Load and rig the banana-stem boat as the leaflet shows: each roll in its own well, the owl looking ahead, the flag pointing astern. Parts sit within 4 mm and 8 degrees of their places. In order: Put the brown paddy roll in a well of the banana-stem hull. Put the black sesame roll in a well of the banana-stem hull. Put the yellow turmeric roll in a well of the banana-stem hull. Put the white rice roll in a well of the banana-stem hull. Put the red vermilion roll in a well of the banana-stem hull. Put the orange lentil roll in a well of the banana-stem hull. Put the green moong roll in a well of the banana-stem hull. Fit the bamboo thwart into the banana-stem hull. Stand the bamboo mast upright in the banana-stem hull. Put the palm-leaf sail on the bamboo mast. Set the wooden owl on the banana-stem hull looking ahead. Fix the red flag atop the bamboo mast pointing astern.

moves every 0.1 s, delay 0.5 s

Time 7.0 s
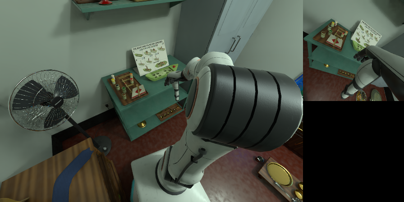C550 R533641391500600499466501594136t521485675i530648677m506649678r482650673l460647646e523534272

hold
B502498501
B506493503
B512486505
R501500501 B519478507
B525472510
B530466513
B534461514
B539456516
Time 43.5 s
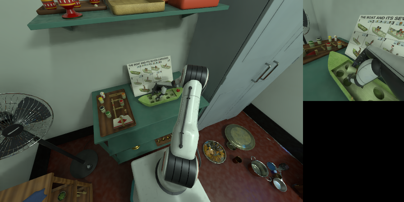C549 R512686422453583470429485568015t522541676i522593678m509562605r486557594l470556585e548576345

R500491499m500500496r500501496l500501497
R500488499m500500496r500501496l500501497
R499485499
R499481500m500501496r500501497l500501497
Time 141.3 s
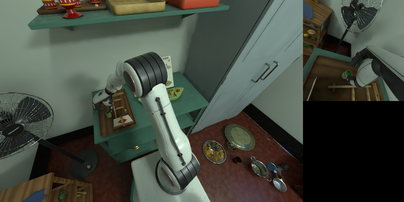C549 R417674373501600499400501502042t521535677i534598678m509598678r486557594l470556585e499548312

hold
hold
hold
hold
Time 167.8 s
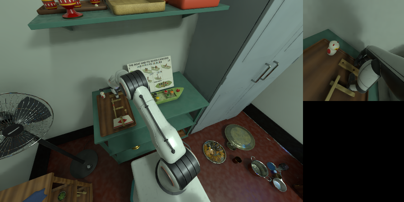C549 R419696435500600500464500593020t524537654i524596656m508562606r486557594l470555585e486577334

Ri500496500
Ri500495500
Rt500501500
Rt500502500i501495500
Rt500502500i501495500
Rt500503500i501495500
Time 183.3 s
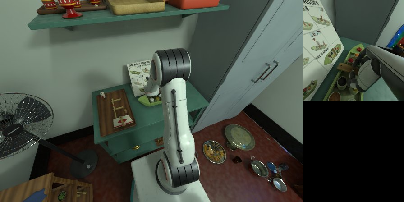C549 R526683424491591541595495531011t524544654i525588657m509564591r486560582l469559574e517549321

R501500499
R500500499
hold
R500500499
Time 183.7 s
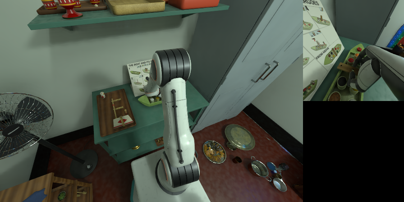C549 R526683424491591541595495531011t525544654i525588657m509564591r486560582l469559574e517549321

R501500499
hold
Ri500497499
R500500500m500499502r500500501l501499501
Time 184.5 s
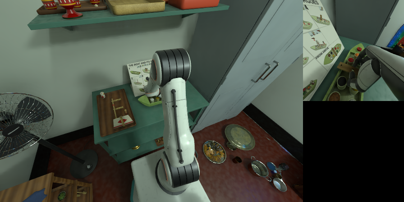C549 R526684424491591541595496531011t525544654i525588657m509564591r486560582l469559574e517549322

hold
R500500499500499500500
Ri500497498
R500499499500499499500t500503499i500496498m500500499r500501499l500500499
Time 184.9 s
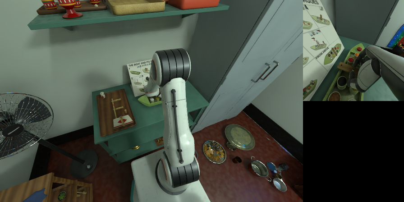C549 R526684424491591541595496531010t525544654i525588657m509562594r486559584l470558576e517549322

R500499499499499499500t500504499i501495498m500500498r500501498
Rm500500497l500501498
Rr499501498
R500499499499499499500t500503499i500497499
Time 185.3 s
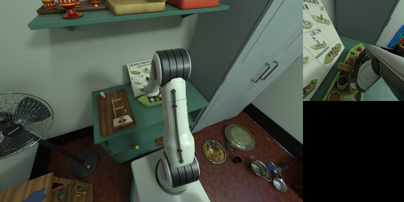C549 R526684424490591541595496532010t525544654i525589657m509563596r486559585l470558577e517549322

Rt500502499m500500501r500500501l501499501
Rm500500503r500499502l501499502
R500499499500500500500r500499502l501499502
R500499499499499500500r500499502
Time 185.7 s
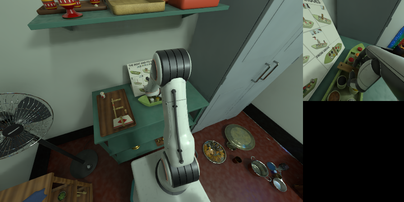C549 R526684424490591539594496533010t525544654i525588657m509563593r486560583l469558575e517549321

hold
R501499500499500499500
hold
hold
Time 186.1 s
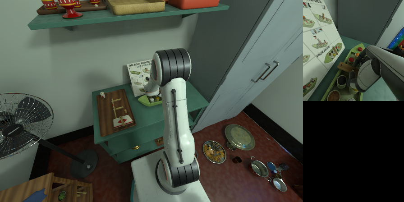C549 R526684424491592538594496534010t525544654i525588657m509562595r486559584l470558576e517549321

R500499499500499500500
hold
hold
hold
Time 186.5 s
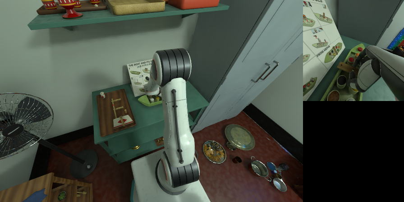C549 R526684424491593537594496534010t525544654i525588657m509563595r486559585l470557577e517549321

R501500500500501500500
hold
R500499499
R500499499
hold
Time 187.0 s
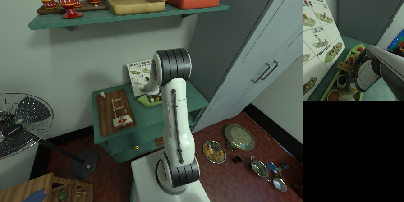C549 R526684424491593536593496535010t525544654i525588657m509563595r486559586l470557577e517549321

R501500500499500499500
hold
R500500499499500500500
R500500498499500500500
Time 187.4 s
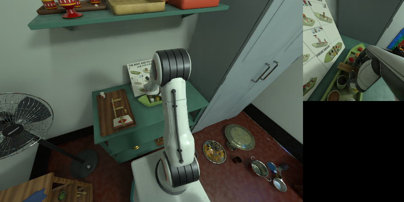C549 R526684424491593536594496534010t525544654i525588657m509563595r486559586l470557577e517549322

R500500499498500499500
hold
Rt499503499m500500501l500500501
Ri501496498m501500500r500500499l501500500
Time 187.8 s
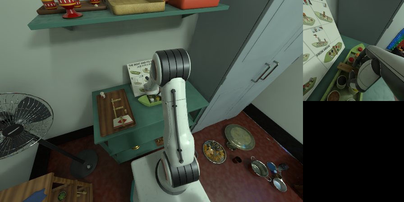C549 R526684424492593535594495534010t525544654i525588657m509563595r486559586l470557577e517549322

Rm500500499r500501498l500500499
Rt499504499m500500497r500501497l500501498
Rl500501498
R500500499501499500500m500501498r500501498
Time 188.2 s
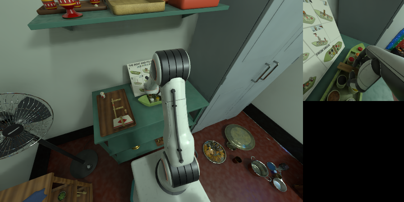C549 R526684424492594533594496534010t525544654i525588657m509563596r486559586l470557577e517549322

R500500499502499500500m500501498
R501500499502500500500
R501501499502500500500
R501501499502499500500
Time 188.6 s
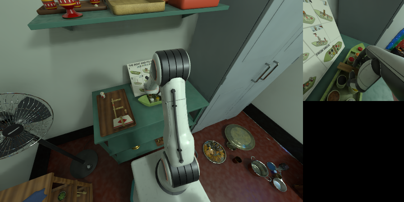C549 R526684424492594533594496534010t525544655i525588657m509563593r486559583l469558575e517549322

R501501499503500501500
R501501499503500501500
hold
hold
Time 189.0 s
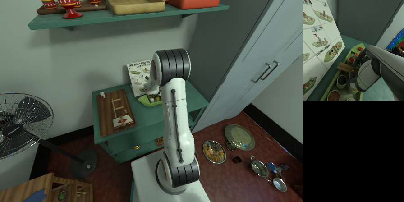C549 R526684424492593535594496534011t525544655i525588657m509563592r486560582l469558575e517549322

R500502499501500499500
hold
hold
hold
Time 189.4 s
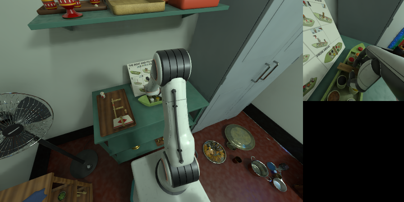C549 R526684424490592538594496534011t525544655i525588657m509563591r486560582l469558575e518549322

hold
R500501499501501499500
hold
hold
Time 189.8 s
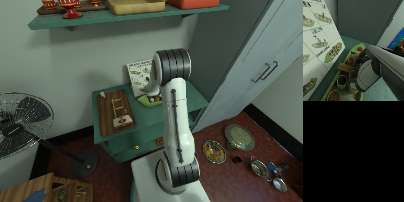C549 R526684424490592538594496534010t525544655i525588657m509563591r486560582l469558575e517549322

hold
hold
hold
hold
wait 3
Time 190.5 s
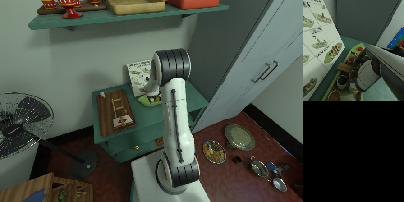C549 R526684424491592539594496533010t525544655i525588657m509563591r486560582l469558575e517549322

hold
hold
hold
hold
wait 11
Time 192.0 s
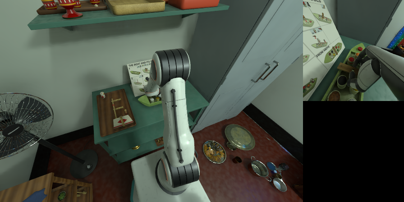C549 R526685424491592539594495533010t525544655i525588657m509563591r486560582l469558575e517549322

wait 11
Rt499502499i500498499
Rt501500500i500499500
Rt500499500i500501500
R501498499t500498500i500502500
Rt500497500i500503500
Rt500496500i500504500m500500501r500500501
R500500499t499495500i499506500m500499507r500499503l500499502
Rm500498510
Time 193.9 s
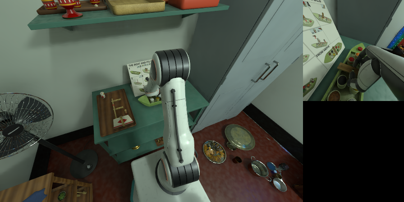C549 R526685424491592539594495533011t525544655i525588657m509563591r486560582l469558575e517549322

R500499499m500499510r500496506l501496505
Rm500500506r500497505l501497505
Rt499499500m500500503r500498505l501498504
Rt498500500m500500502r500500503l501500502
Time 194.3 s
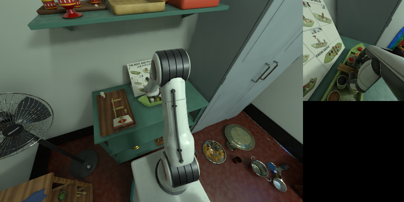C549 R526684424491592539594495533016t525540655i525592657m509563592r486560583l469558575e517549322

Rr500500503l500501502
Rr500501502
Rr500501502l500501502
hold
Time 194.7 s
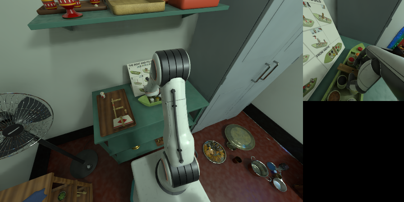C549 R526684424491592539594495533020t525537655i524596657m509562603r486556589l470554580e517549322

Rt498500500
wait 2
R501489499
R501479498
R498471497
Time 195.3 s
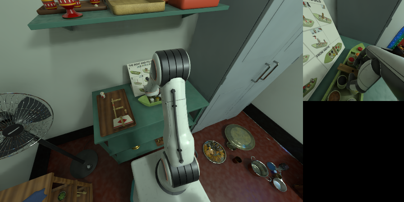C549 R526684424491592539594495533020t524538654i524596657m509562605r486557594l470555584e517549322

R493469496t501500500
R485472494497499500500
R478479490494499499500
R469485488493499498500
R464489485492500498500
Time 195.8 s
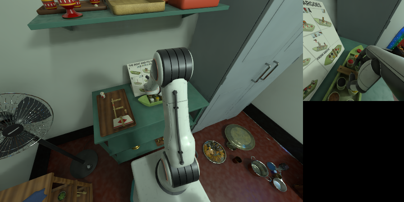C549 R526677423491592539594495533020t523538654i524596657m509562605r486557594l470555584e518546317

R462489485491500499500
R461489484491499499500
R460490484491498499500
R459491483491499499500
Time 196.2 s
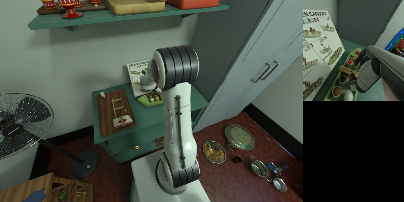C549 R516668419492594533594496534020t524538654i524596657m509562605r486557594l470555584e516542310

R460491482491499499500
R460491482491499499500
R461491483491499499500
R462493483491499499500
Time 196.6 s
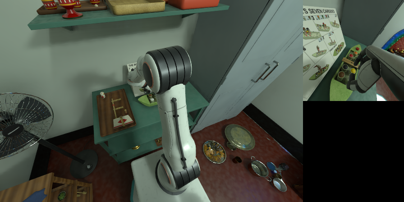C549 R502664413495597523594497535020t524538654i524596657m509562605r486557594l470555584e512542308

R462497483492499499500
R462502483494499499500
R462507482
R463511483
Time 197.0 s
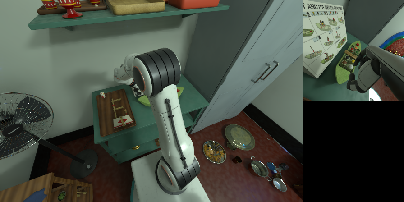C549 R485660405497599511593499536020t524538654i524596657m509562605r486557594l470555584e506543308

R462513483
R463513484
R463513483
R464512482
